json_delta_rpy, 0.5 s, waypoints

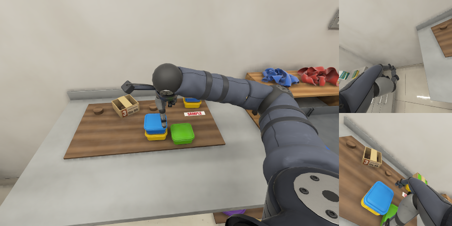R 502 -279 127, -1 -3 -100, 87 -49 1, 96, tips 15 -12 123, 24 106 124, 6 106 125, -10 41 66, -21 39 59. L 530 334 215, -3 0 -100, -100 -2 3, 0, tips 33 -78 95, 28 -110 122, 5 -40 64, -10 -37 59, -22 -38 55. Base. Head -34 40. Camera 121 -47 502, 63 -43 -64, -56 -83 0

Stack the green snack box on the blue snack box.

{"right": {"position": {"x": -51.0, "y": -52.5, "z": -16.9}, "rotation": {"roll": 1.6, "pitch": -0.8, "yaw": 1.9}, "index": {"index_x": -0.1, "index_y": 0.0, "index_z": 0.0}, "middle": {"middle_x": -0.1, "middle_y": 0.4, "middle_z": -0.1}, "ring": {"ring_x": 0.0, "ring_y": 0.1, "ring_z": 0.2}, "little": {"little_x": 0.2, "little_y": 0.0, "little_z": 0.0}}, "left": {"position": {"x": -0.7, "y": -1.1, "z": 0.9}, "rotation": {"roll": 0.1, "pitch": -0.1, "yaw": 0.0}, "thumb": {"thumb_x": 0.0, "thumb_y": 0.1, "thumb_z": 0.0}, "index": {"index_x": -0.5, "index_y": 0.4, "index_z": 0.4}, "middle": {"middle_x": 0.1, "middle_y": 0.0, "middle_z": 0.8}, "ring": {"ring_x": -0.1, "ring_y": -0.1, "ring_z": 0.2}, "little": {"little_x": 0.2, "little_y": -0.1, "little_z": 0.1}}}
